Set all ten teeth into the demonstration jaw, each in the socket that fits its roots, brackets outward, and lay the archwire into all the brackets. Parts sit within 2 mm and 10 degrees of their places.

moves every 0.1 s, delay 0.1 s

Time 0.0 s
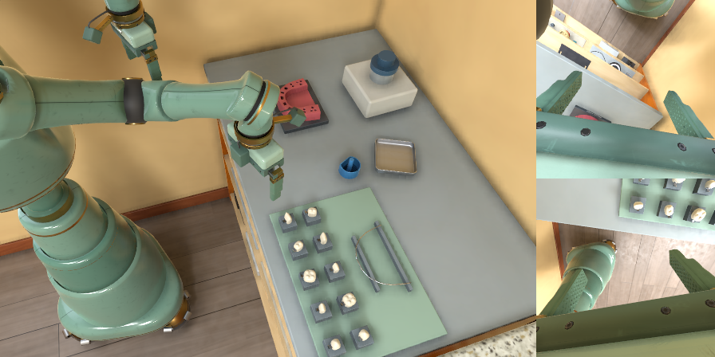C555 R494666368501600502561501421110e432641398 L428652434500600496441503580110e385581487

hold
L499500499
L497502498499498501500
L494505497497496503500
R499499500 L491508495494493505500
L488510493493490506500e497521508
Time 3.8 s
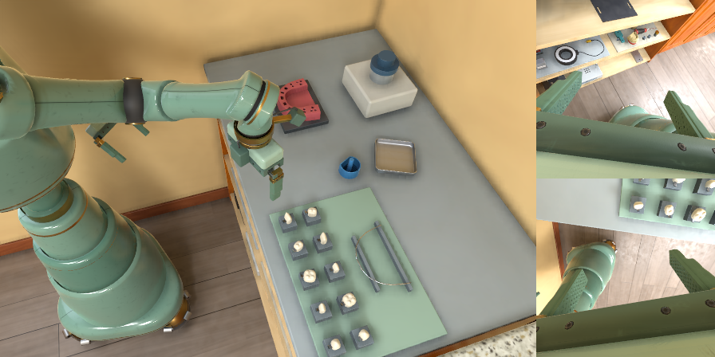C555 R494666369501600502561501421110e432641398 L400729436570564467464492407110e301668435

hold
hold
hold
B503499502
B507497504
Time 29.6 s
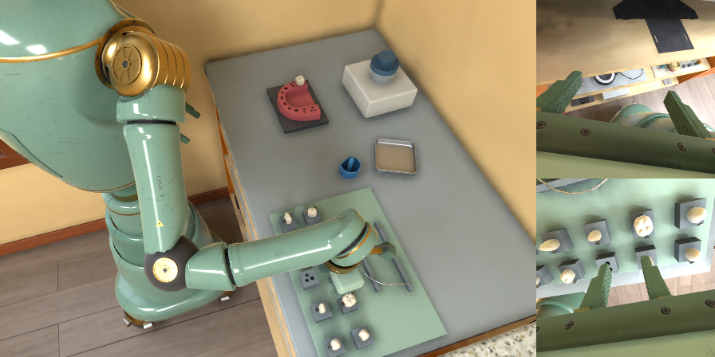C555 R532699319501600502531502405040e459654318 L438744466575564483484493402110e333681465

R501503455
R500505462
R500508469
R500510480
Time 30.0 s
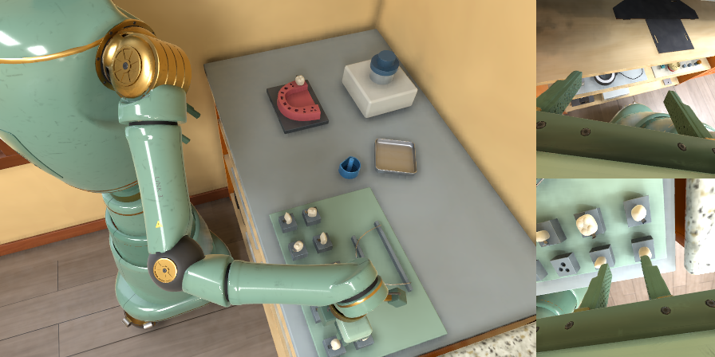C555 R532701301502600502529502404040e462654318 L438744466575564483484493402110e333682465

R499510489
R499507495
hold
hold
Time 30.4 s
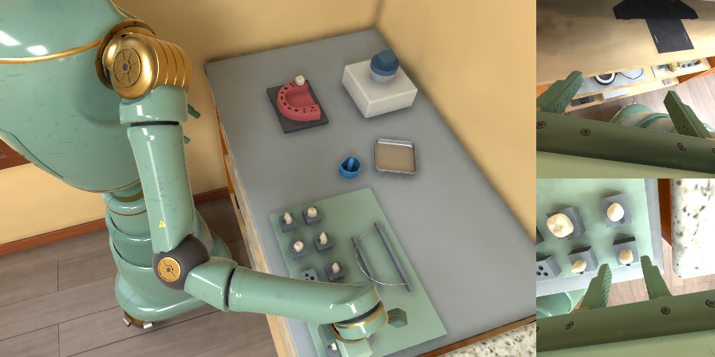C555 R532705296502600502529501404040e462655319 L438744466575564483484493402110e333682465

hold
hold
R500505500500501500495
R501511500500501500490
R501514500500501500500
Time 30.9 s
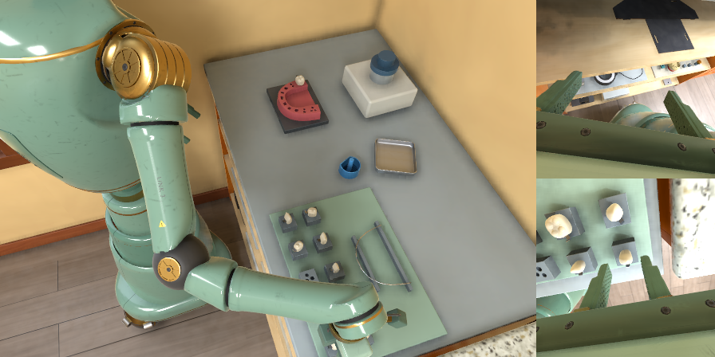C555 R533706296502600501529501404030e463656320 L438744466575564483484493402110e333682465

R501515500500501500497
R500512500
R500507500
R500503500
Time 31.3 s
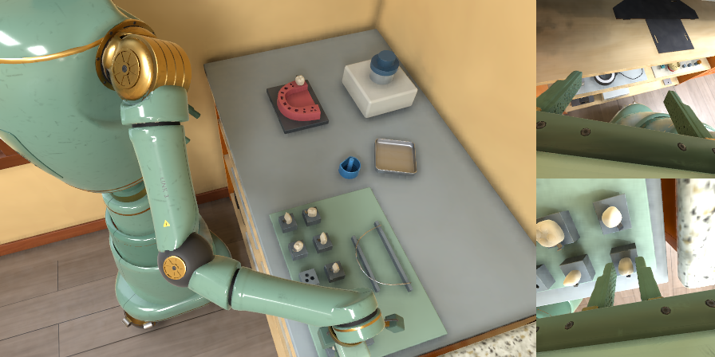C555 R533712296502600501528501404027e463657321 L438744466575564483484493402110e333682465

hold
hold
R499499500500501500473
hold
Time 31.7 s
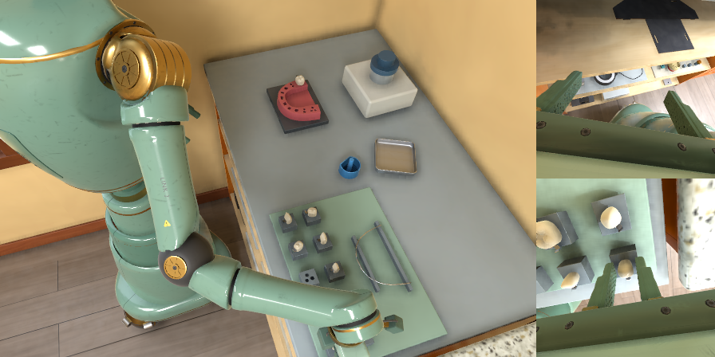C555 R533713296502600501527501404027e463657321 L438744466575564483484493402110e333682465

R500500500500500500500
hold
hold
hold
R500496500e501501502
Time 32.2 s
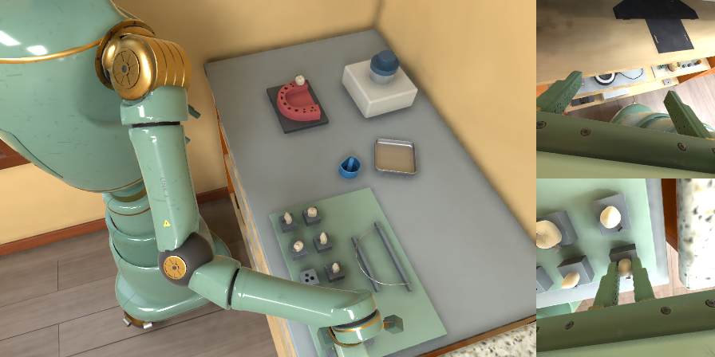C555 R533713296502600501527501404018e463657321 L438744466575564483484493402110e333682465

R500491500
R500487500
R500484500
R500484500
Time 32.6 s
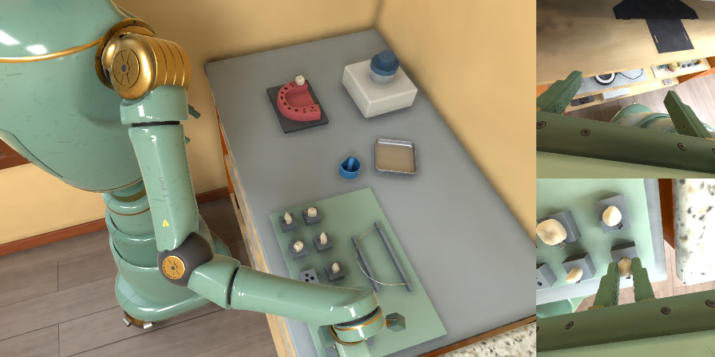C555 R533707296502600501527501404018e463656321 L438745466575564483484493402110e333681465

R500486500
R500492500
R500497500
hold
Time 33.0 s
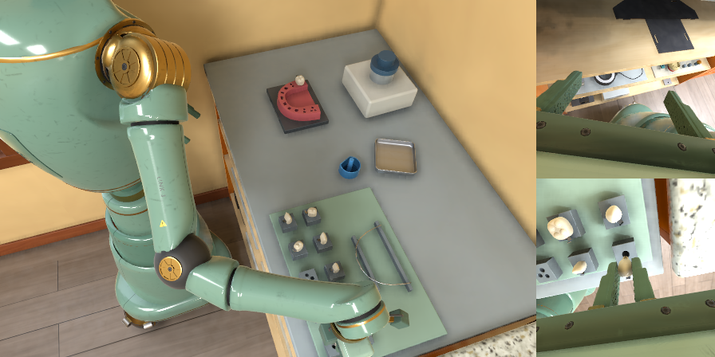C555 R533704296502600501527501404018e463654319 L438744466575564483484493402110e333681465

hold
R500494501
R499489503
R498486511500501500500
R498485520500503500500
